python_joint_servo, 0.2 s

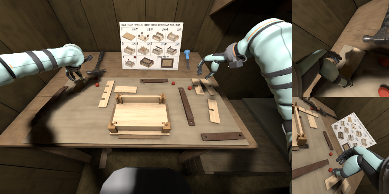R joints 53 59 -10 110 109 -113 51, 516 -251 181, 0 0 -100, 87 50 0, 22, tips 13 22 105, 20 56 106, 5 57 106. L joints 92 66 -89 79 98 -104 141, 603 403 69, -1 0 -100, -31 -95 0, 66, tips 12 0 105, 20 -79 105, 6 -79 105. Torso joints 225. Base. Head 1 42. Camera 153 1 464, 64 1 -77, 1 -100 0
right.servo_j([0.932, 1.033, -0.175, 1.923, 1.903, -1.970, 0.890])
right.gripper.move(0.022)
right.move_thumb(0.013, 0.022, 0.105)
right.move_index(0.020, 0.056, 0.106)
right.move_middle(0.005, 0.057, 0.106)
left.servo_j([1.603, 1.154, -1.560, 1.378, 1.718, -1.823, 2.457])
left.gripper.move(0.066)
left.move_thumb(0.012, 0.000, 0.105)
left.move_index(0.020, -0.079, 0.105)
left.move_middle(0.006, -0.079, 0.105)
torso.move(0.225)
base.move(0.000, 0.000, 0.000)
head.move(0.009, 0.733)

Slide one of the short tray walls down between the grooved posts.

right.move_thumb(0.012, 0.022, 0.105)
left.servo_j([1.600, 1.077, -1.585, 1.232, 1.780, -1.882, 2.553])
left.gripper.move(0.067)
left.move_index(0.020, -0.078, 0.105)
left.move_middle(0.006, -0.078, 0.105)
head.move(0.011, 0.733)
